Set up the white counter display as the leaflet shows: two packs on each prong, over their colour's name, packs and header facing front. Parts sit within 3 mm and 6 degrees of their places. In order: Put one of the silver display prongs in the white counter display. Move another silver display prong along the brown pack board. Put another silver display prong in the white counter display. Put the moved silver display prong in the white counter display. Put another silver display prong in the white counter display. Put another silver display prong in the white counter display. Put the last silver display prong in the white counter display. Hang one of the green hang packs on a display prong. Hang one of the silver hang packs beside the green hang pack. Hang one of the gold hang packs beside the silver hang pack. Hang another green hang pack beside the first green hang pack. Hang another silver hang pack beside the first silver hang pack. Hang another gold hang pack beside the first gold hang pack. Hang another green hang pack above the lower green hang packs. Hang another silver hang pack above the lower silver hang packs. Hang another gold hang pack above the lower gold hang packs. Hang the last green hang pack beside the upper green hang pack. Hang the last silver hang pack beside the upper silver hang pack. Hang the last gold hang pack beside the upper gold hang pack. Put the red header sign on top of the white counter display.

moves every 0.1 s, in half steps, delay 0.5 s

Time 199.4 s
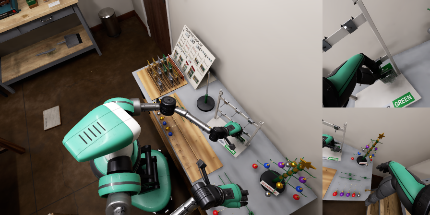C559 R537718276499600500599501512096t515488623i521606624m504606625r487607622l472604602e443695231 L578793366530595504420527447000t515458624i523446625m507448625r490458556l478459551e477762406

Lt501503499i500501500m500501500
Lt502503499i500501500m500500499
Lt502503499m500499500
Lt501506500i500499500
Lt499508501
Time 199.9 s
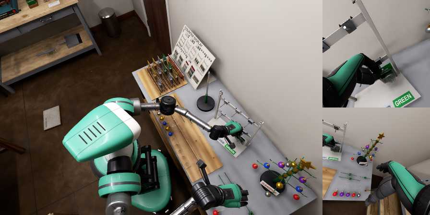C559 R537718276499600500599501512096t515488623i521606624m504606625r487607622l472604602e443695231 L578794366529596503419526447000t515461624i523446626m507448625r490458556l479459551e477762406

Lt497505501
hold
Lt498501500
hold
hold
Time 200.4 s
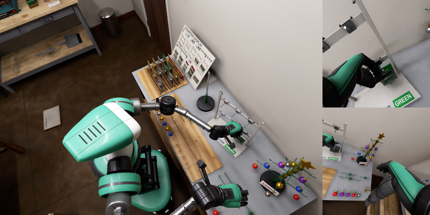C559 R537718276499600500599501512096t515488623i521606624m504606625r487607622l472604602e443695231 L578793366529596503419527447006t517468624i523446625m507447625r490458556l479459551e477762406

hold
hold
L499498501
L499494501
L500486500
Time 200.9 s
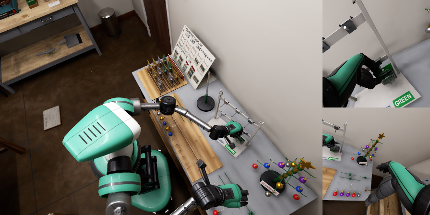C559 R537718276499600500599501512096t515488623i521606624m504606625r487607622l472604602e443695231 L578793366529596503419527447009t514471624i523446626m507447625r490458556l479459551e477762407

L500468500
L496456498e504478507
L479458498500502500500
L458468501
L438482522i500501500
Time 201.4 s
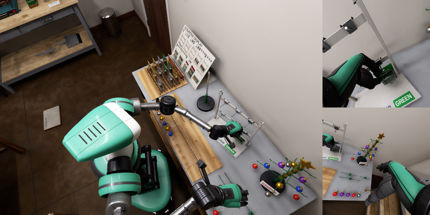C559 R537718276499600500599501512096t515488623i521606624m504606625r487607622l472604602e443695231 L578791366529596503419526447009t514471624i523446626m507447625r490458556l479459551e477761407

L424496544500502503500
L419506562
L418510571498502504500e447516593
L420510578e439508593
L421508580500502503500e432504588
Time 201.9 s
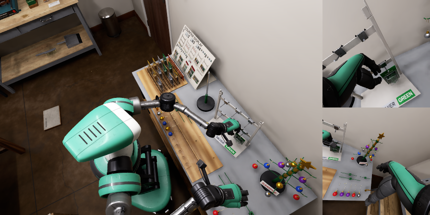C559 R537718276499600500599501512096t515488623i521606624m504606625r487607622l472604602e443695231 L568783369530595503419527448009t514471624i523446626m507447625r490458556l479459551e476760414

L422504581500502503500e424500582
L425504584498502504500e418494579
L426502585498502504500e411484575
L426504585501502504500e404476570
L428500584501504504500e396462565
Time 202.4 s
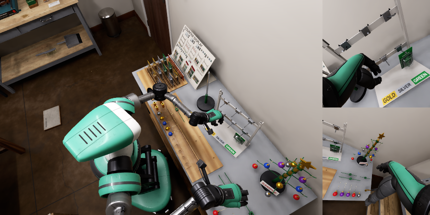C559 R537718276499600500599501512096t515488623i521606624m504606625r487607622l472604602e443695231 L549785387529596501418526449008t514471624i523447626m507447625r490458556l479459551e461764439

L428502584
L428500584498502504500
L427500583
L427498583499502501500
L427500583499504501500
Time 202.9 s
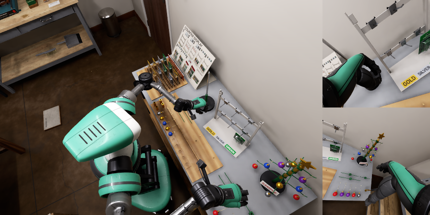C559 R537718276499600500599501512096t515488623i521606624m504606625r487607622l472604602e443695231 L529786410527596501416524451008t514471624i523447626m507447625r490458556l479459551e436759459

L427500583498504504500
L425498581
L425498578500502503500e397422457
L425498578499502501500
L422500578499502501500
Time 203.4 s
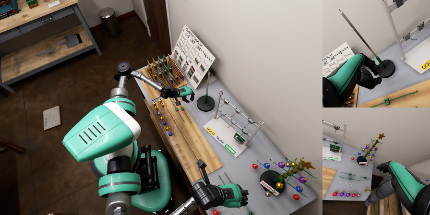C559 R537718276499600500599501512096t515488623i521606624m504606625r487607622l472604602e443695231 L510786433525597499414522453008t514471624i523447626m507447625r490458556l479459551e402738467

L421502577500502503500
L421502577498502504500
L424502571497502503500
L439498557500502500500e510420447
L455496545e478492474
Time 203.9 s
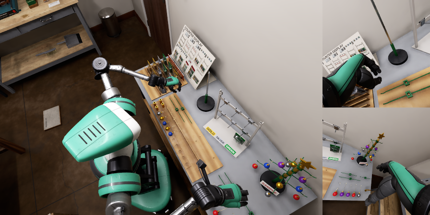C559 R537718276499600500599501512096t515488623i521606624m504606625r487607622l472604602e443694231 L489786455523597498413520455008t514471624i523447626m507447625r490458556l479459551e375716454

L464500534e446552495
L465502530e446564498
L452504539499502501500e448562491
L440506550e445572485
L442510549500502503500
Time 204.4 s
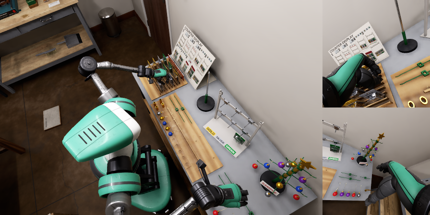C559 R537718276499600500599501512096t515488623i521606624m504606625r487607622l472604602e443695231 L471786472522598498412519456008t514471624i523447626m507447625r490458556l479459551e369701441

L451514541500502503500
L467516529
L484516515
L494512505
hold
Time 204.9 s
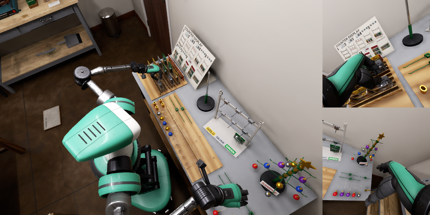C559 R537718276499600500599501512096t515488623i521606624m504606625r487607622l472604602e443694231 L456788485521598496411518457008t514471624i523447626m507447625r490458556l479459551e354719438

hold
L500500500500502500500
hold
hold
Lt500498500i500498500m500498500r500501502l501500502
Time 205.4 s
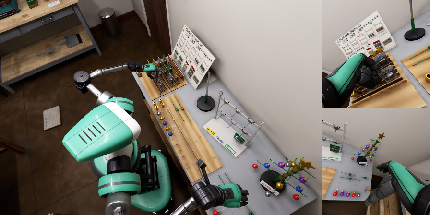C559 R537718276499600500599501512096t515488623i521606624m504606625r487607622l472604602e443694231 L453791488521598496411517457008t514471624i523447626m507447625r490458556l479459551e352724437

L506502503t501498500i501491500m499490500r500502507l500502506
L513508505t501499500
L518514508
L520518509m500498500r500500502l500500502
L514522509r500500502l500500502
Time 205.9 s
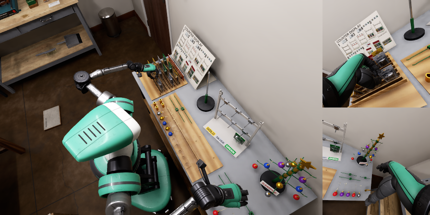C559 R537718276500600500599501512096t515488623i521606624m504606625r487607622l472604602e443694231 L453791488521598496411517458008t514470624i523446626m507447625r490458557l479459552e352725438

L507524504r500500502
L501522501r500500502l500500502
L501516501
L500510500
hold
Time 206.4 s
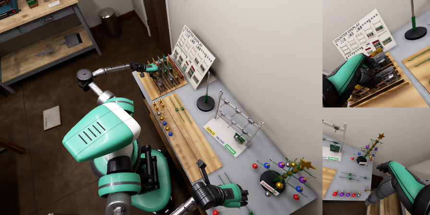C559 R537718276499600500599501512096t515488623i521606624m504606625r487607622l472604602e443694231 L457795490521598496411517458016t515469624i524438626m506438625r490460564l478461558e356725442

hold
L500500500
hold
hold
hold
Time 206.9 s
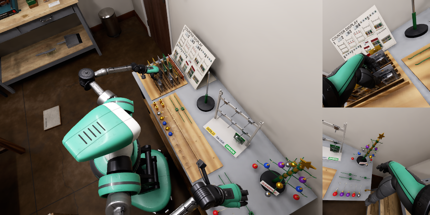C559 R537718276500600500599501512096t515488623i521606624m504606625r487607622l472604602e443694231 L457799490521598496411517458016t515469624i524438626m506438625r490460566l478461560e357726444

Lt500496500i500506500m500505500
hold
Lt500496500i500506500m500505500
Lt500496500i500506500m500505500
Lt500496500i500506500m500505500
Lt500496500m500505500
Lt500496500i499503499m500504500
Lt500498500
Lt500496498i499505498m500502498r500500499l501500499
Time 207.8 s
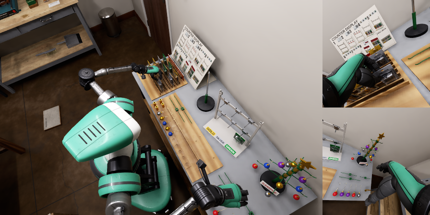C559 R537718276500600500599501512096t515488623i521606624m504606625r487607622l472604602e443694231 L457799490521598496411517458006t515465624i524444626m506443625r490460566l478461560e357726444

Lt501490496i498508497m500504497r500500497l501500497
Lt501486495i497509497m499506496
Lr500500497l501500497
Lr500500497l501500497
Lr500500497
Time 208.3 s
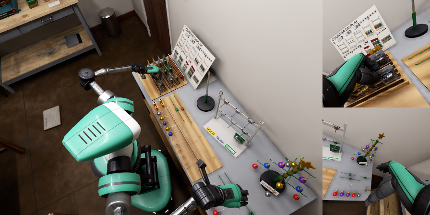C559 R537718276499600500599501512096t515488623i521606624m504606625r487607622l472604602e443694231 L457799490521598496411517458000t515462624i524448626m506448626r490460566l479461560e357726444

Lr500500497l500500498
Lr500500497l500500498
hold
Lr500499498l500499498
hold
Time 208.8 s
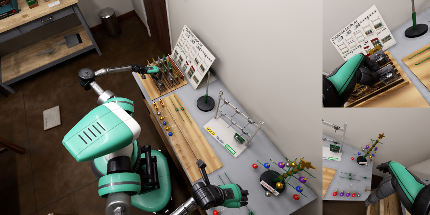C559 R537718276499600500599501512096t515488623i521606624m504606625r487607622l472604602e443694231 L457799490521598496411517458000t515460624i523449626m506449625r490460561l479461555e357726444

L500498500
L500494500r499499499l500499499
L500490500
L499490499
L499488499m500505498r500499499l500499499
L500486500
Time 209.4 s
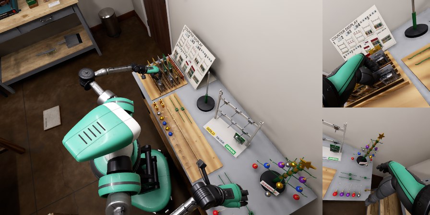C559 R537718276499600500599501512096t515488623i521606624m504606625r487607622l472604602e443694231 L457799490521598496411517458000t515460624i523449626m506449625r491459557l479460552e357726444

L500480500
L500474500
L500466500
L500454500
L503446494
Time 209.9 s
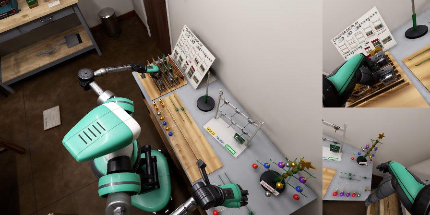C559 R537718276499600500599501512096t515488623i521606624m504606625r487607622l472604602e443694231 L457796490521598496411517458000t515460624i523449626m506449625r490458556l478458551e356725443

L509444489
L525452477
L541464462
L557480444500498500500
L567492434
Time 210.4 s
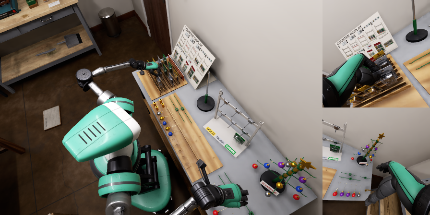C559 R537718276500600500599501512096t515488623i521606624m504606625r487607622l472604602e443694231 L457785490521598496411517458000t515460624i523449626m506449625r490458556l478458551e355723440

L573502426501498499500e556440516
L575508422500496497500e554466526
L573512420500496497500e545504540
L572510425500496497500e545532551
L570510426502494496500e553544557
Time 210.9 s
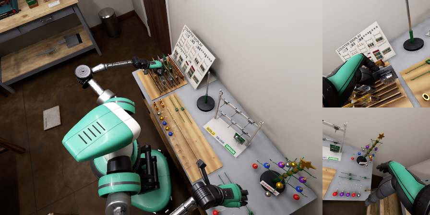C559 R537718276500600500599500512096t515488623i521606624m504606625r487607622l472604602e443694231 L470777478520598497411517457000t515460624i523449626m506449625r490458556l478458551e361711442

L569510424500494494500
L569510422500494494500
L568512420502494496500
L566512419502494496500i499507497r500499500
L565512417502494496500
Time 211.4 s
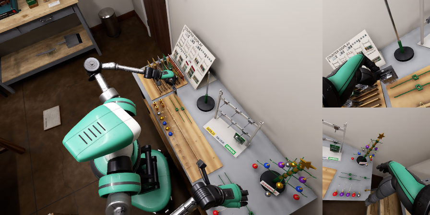C559 R537718276500600500599500512096t515488623i521606624m504606625r487607622l472604602e443695231 L489780456522597498413519454000t515460624i523449626m506449625r490458556l478458551e376713453

L565512417502494496500
L564510416502496496500
L561512413503496497500
L561512413503494497500e623590462
L561510413502494496500e615572447
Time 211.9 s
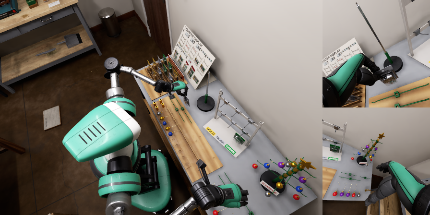C559 R537718276500600500599500512096t515488623i521606624m504606625r487607622l472604602e443695231 L510784432527596500417523449000t515460624i524450626m506448625r490457556l478458550e401735466

L561510413503494494500e607560438
L558512413502496496500i498506498
L561510413502496496500
L562510414502494496500
L562510414
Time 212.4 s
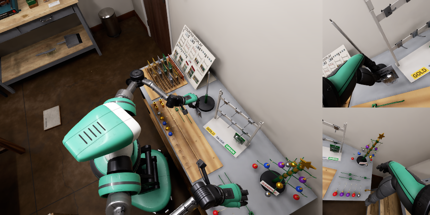C559 R537718276500600500599501512096t515488623i521606624m504606625r487607622l472604602e443695231 L525787411529596503420526446000t515460624i524450625m506448625r490457556l478458550e434763459

L563508421500496497500e565504423
L564508434499496496500e555496430
L561506454
L554504479500498497500
L544502500
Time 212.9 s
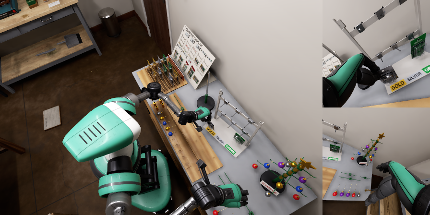C559 R537718276500600500599501512096t515488623i521606624m504606625r487607622l472604602e443695231 L543790385531595506424529442000t515460624i524449626m506448625r490457556l478458550e458772438

L528500509
L512500510
L504500507
hold
hold
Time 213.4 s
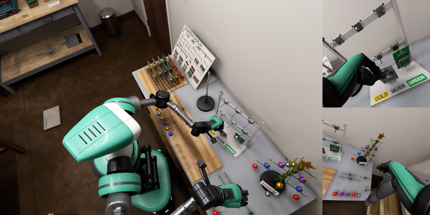C559 R537718276499600500599501512096t515488623i521606624m504606625r487607622l472604602e443694231 L557791377533594508426530440000t515460624i524449626m506448625r490457556l478458550e468771423

hold
hold
L507500504502494493500
L512500510503490492500
L514500512503492494500
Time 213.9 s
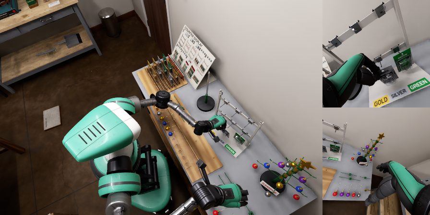C559 R537718276499600500599501512096t515488623i521606624m504606625r487607622l472604602e443694231 L559792378533594507426531440000t515460624i524449626m506448625r490457556l478458550e468771423

L515500510
L512500510
L511500509
L508502509499500501500
L508502506497500503500
L508502506496500504500
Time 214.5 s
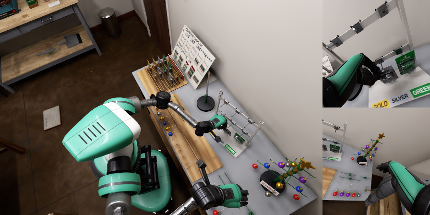C559 R537718276499600500599501512096t515488623i521606624m504606625r487607622l472604602e443694231 L562792380537592511430535437000t515460624i524449626m506448625r490457556l478458550e469771422

L508502506494502505500
L505502506493506507500
L503500506496510507500
L501500504497508503500
hold
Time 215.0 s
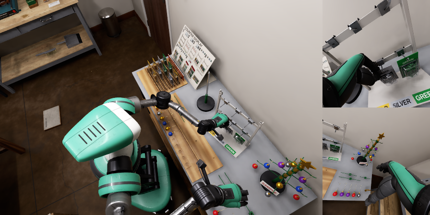C559 R537718276499600500599501512096t515488623i521606624m504606625r487607622l472604602e443694231 L565793382535593509430532437000t515460624i524449626m506448625r490457556l478458550e469770422

hold
hold
Lt501504499i500501500m500501500l501500500
Lt502502499i500501500m500501500
Lt502503499m500500499
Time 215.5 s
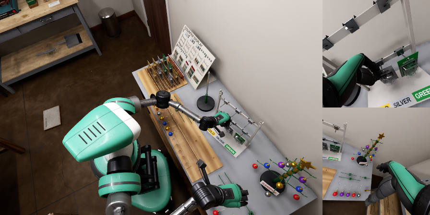C559 R537718276500600500599501512096t515488623i521606624m504606625r487607622l472604602e443694231 L566793383531595503425527440000t515460624i524449626m506448625r490457556l478458550e468770423

Lt501504499i499500500m500499500
Lt501506500
Lt499508500i500499500
Lt498505501i501500500
Lt498501501m500501500
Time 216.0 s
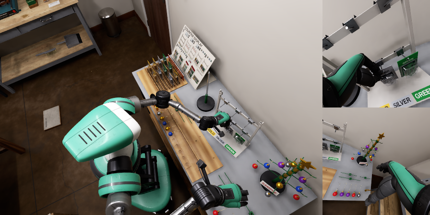C559 R537718276499600500599501512096t515488623i521606624m504606625r487607622l472604602e443694231 L566793383531595503425527439000t516464623i524449626m506449625r490457556l479458550e468770423

hold
hold
Lt499500500
hold
hold
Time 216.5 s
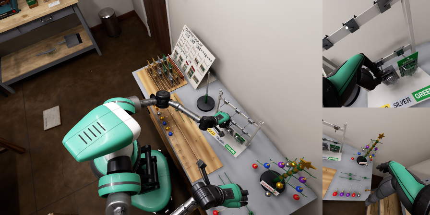C559 R537718276499600500599501512096t515488623i521606624m504606625r487607622l472604602e443694231 L565793383531595503425527439007t515472624i524451625m506448625r490457556l479458550e468770423

hold
hold
hold
L500494500
L500484500
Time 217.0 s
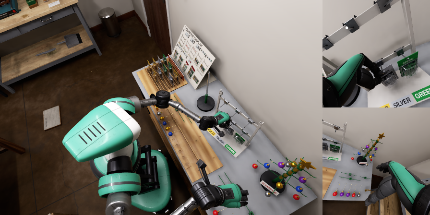C559 R537718276499600500599501512096t515488623i521606624m504606625r487607622l472604602e443694231 L565793383531595503425527439006t514471624i524451625m506449625r490457556l479458550e468770423

L500468500e508482503
L496456498
L479458498501502501500
L459468500500502503500
L440482518
